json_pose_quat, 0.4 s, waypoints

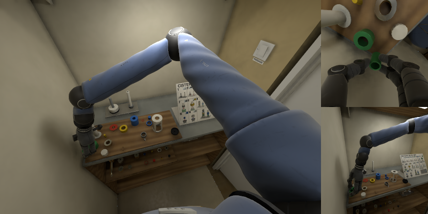R 525 327 904, -5 34 -94, -83 -54 -15, 18, tips 0 -21 176, 15 19 178, -15 20 178. Camera 138 -17 1540, 70 -14 -70, -19 -98 0
{"arm": {"position": [0.525, 0.327, 0.904], "rotation": [0.141, -0.871, 0.458, 0.106], "gripper": 0.018, "thumb": [0.000, -0.021, 0.176], "index": [0.015, 0.019, 0.178], "middle": [-0.015, 0.020, 0.178]}}

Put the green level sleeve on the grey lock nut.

{"arm": {"position": [0.628, 0.251, 0.981], "rotation": [0.159, -0.743, 0.646, 0.072], "gripper": 0.003, "thumb": [0.000, -0.013, 0.173], "index": [0.015, 0.014, 0.176], "middle": [-0.015, 0.012, 0.175]}}
